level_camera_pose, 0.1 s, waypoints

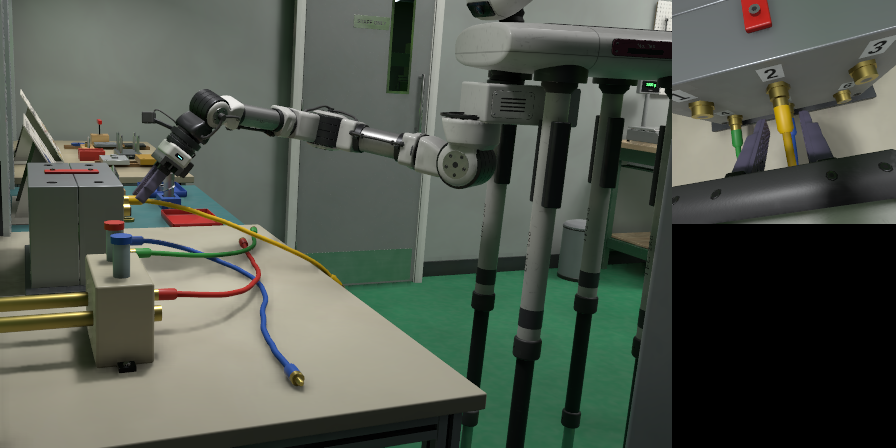R -381 274 1474, -57 79 -23, -38 0 93, 35. Base. Camera 1281, 1 21 98, 100 -6 0
R405568618443579477462500593035 B500500500

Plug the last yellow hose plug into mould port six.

R408565620444579475461500592035
